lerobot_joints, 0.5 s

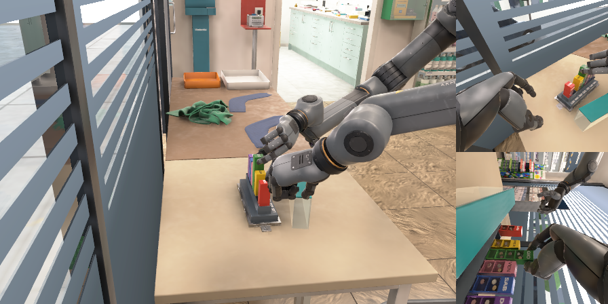R joints 28 26 -44 69 -52 11 33, 685 -14 142, 84 14 -53, 2 96 28, 6, tips 16 30 123, 25 62 124, 6 45 63, -14 43 56. L joints 61 69 -79 91 95 -25 26, 654 223 172, -9 -42 -90, -98 20 1, 28, tips 17 -16 123, 26 -77 125, 6 -44 75, -13 -40 66. Torso joints 757. Base. Camera 807 884 552, -4 -91 -40, -100 4 1
{"right_j1.pos": 28.4, "right_j2.pos": 25.8, "right_j3.pos": -43.7, "right_j4.pos": 68.5, "right_j5.pos": -51.9, "right_j6.pos": 11.4, "right_j7.pos": 32.8, "right_grip.pos": 7, "right_thumb_x.pos": 16.2, "right_thumb_y.pos": 30.5, "right_thumb_z.pos": 122.8, "right_index_x.pos": 24.9, "right_index_y.pos": 62.1, "right_index_z.pos": 124.5, "right_middle_x.pos": 5.6, "right_middle_y.pos": 44.7, "right_middle_z.pos": 63.5, "right_ring_x.pos": -13.5, "right_ring_y.pos": 42.6, "right_ring_z.pos": 56.4, "left_j1.pos": 60.6, "left_j2.pos": 68.9, "left_j3.pos": -78.9, "left_j4.pos": 91.4, "left_j5.pos": 94.7, "left_j6.pos": -24.8, "left_j7.pos": 26.4, "left_grip.pos": 29, "left_thumb_x.pos": 16.8, "left_thumb_y.pos": -16.0, "left_thumb_z.pos": 123.5, "left_index_x.pos": 26.2, "left_index_y.pos": -76.5, "left_index_z.pos": 125.0, "left_middle_x.pos": 5.6, "left_middle_y.pos": -43.8, "left_middle_z.pos": 74.6, "left_ring_x.pos": -13.1, "left_ring_y.pos": -40.4, "left_ring_z.pos": 66.4, "t1.pos": 757.1, "forward.pos": 0.0, "left.pos": 0.0, "turn_left.pos": 0.0}

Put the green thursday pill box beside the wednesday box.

{"right_j1.pos": 27.4, "right_j2.pos": 23.9, "right_j3.pos": -42.1, "right_j4.pos": 66.9, "right_j5.pos": -51.7, "right_j6.pos": 12.5, "right_j7.pos": 29.9, "right_grip.pos": 0, "right_thumb_x.pos": 19.2, "right_thumb_y.pos": 44.3, "right_thumb_z.pos": 118.9, "right_index_x.pos": 23.9, "right_index_y.pos": 47.3, "right_index_z.pos": 119.3, "right_middle_x.pos": 5.6, "right_middle_y.pos": 44.8, "right_middle_z.pos": 63.5, "right_ring_x.pos": -13.4, "right_ring_y.pos": 42.6, "right_ring_z.pos": 56.3, "left_j1.pos": 60.6, "left_j2.pos": 68.9, "left_j3.pos": -78.9, "left_j4.pos": 91.4, "left_j5.pos": 94.7, "left_j6.pos": -24.8, "left_j7.pos": 26.4, "left_grip.pos": 29, "left_thumb_x.pos": 16.8, "left_thumb_y.pos": -15.8, "left_thumb_z.pos": 123.5, "left_index_x.pos": 26.8, "left_index_y.pos": -76.5, "left_index_z.pos": 125.0, "left_middle_x.pos": 5.6, "left_middle_y.pos": -43.8, "left_middle_z.pos": 74.7, "left_ring_x.pos": -13.3, "left_ring_y.pos": -40.4, "left_ring_z.pos": 65.6, "t1.pos": 757.1, "forward.pos": 0.0, "left.pos": 0.0, "turn_left.pos": 0.0}
